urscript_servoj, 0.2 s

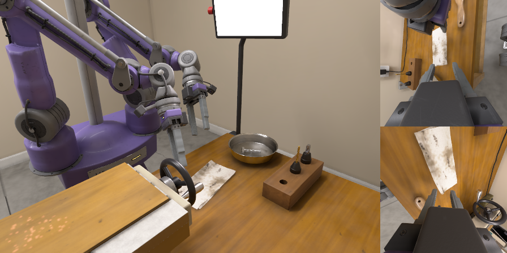R joints -47 3 127 -42 74 -18, 332 36 65, 52 -24 -82, 79 -23 57, 34. L joints 26 -33 117 48 63 -130, 272 169 97, 59 -40 -71, -80 -15 -58, 45. Torso joints 241. Camera 749 -278 420, -69 59 -43, 67 74 -6
servoj([-0.8202, 0.0449, 2.2121, -0.7255, 1.2998, -0.3172]) # right
rq_move(146) # right
servoj([0.4589, -0.5726, 2.0409, 0.8378, 1.1042, -2.2608]) # left
rq_move(111) # left
set_torso([0.241])

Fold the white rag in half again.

servoj([-0.7829, 0.0918, 2.1265, -0.6222, 1.3427, -0.1751]) # right
rq_move(127) # right
servoj([0.5302, -0.5648, 1.9990, 0.8258, 1.1939, -2.2725]) # left
